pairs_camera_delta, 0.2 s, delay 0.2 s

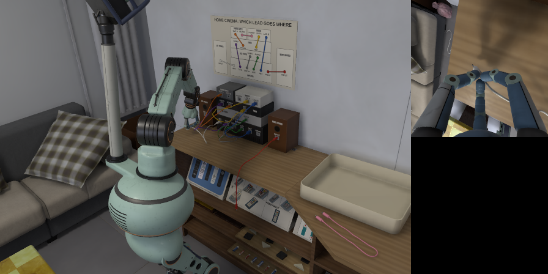R -98 -62 2063, -9 75 66, 55 58 -59, 3, tips 0 -8 147, 8 6 140, -8 7 139. Base. Camera 923, -7 -89 -45

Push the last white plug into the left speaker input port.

position x=+0 y=+0 z=+0 grip=-3 thumb thumb_x=+0 thumb_y=+6 thumb_z=-3 index index_x=-9 index_y=-3 index_z=-6 middle middle_x=+10 middle_y=-4 middle_z=-7
